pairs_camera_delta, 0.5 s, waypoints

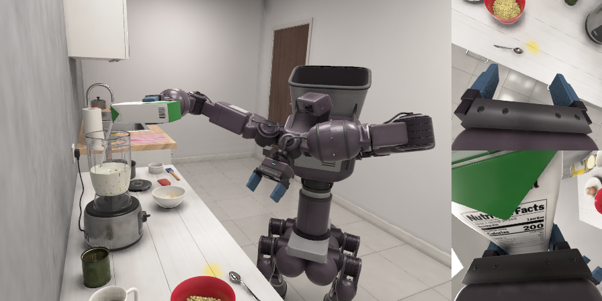R -237 -124 943, -1 24 -97, 5 97 23, 59. L 116 127 930, -55 81 -22, -62 -22 75, 94. Camera 1398, 4 -97 -26

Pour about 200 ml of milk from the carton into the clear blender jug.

R: position x=+0 y=-1 z=+0 rotation rx=-0.2 ry=-0.1 rz=+0.2 grip=-5 | L: position x=+0 y=-1 z=+0 rotation rx=-0.3 ry=-0.2 rz=+0.4
